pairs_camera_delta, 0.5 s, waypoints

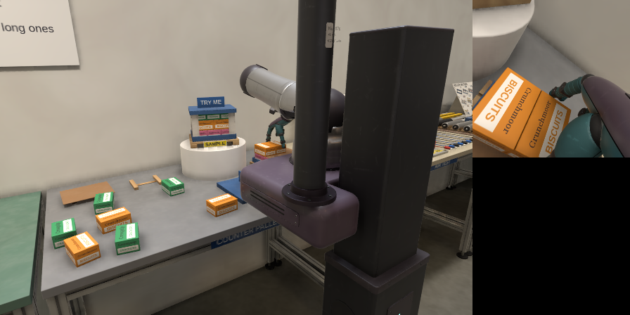R 182 -66 1374, 1 96 29, -50 -25 83, 96, tips 15 -12 123, 23 102 126, 6 106 126, -10 40 66, -22 39 59. Base. Camera 1275, -3 -96 -29

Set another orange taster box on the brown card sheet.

position x=+1 y=+1 z=+0 rotation rx=-0.1 ry=+0.0 rz=+0.0 thumb thumb_x=+0 thumb_y=+0 thumb_z=+0 index index_x=+0 index_y=+4 index_z=-2 middle middle_x=+0 middle_y=+0 middle_z=+0 ring ring_x=+0 ring_y=+0 ring_z=+0 little little_x=+0 little_y=+0 little_z=+0 | base forward=+0 left=+0 turn_left=+0.0
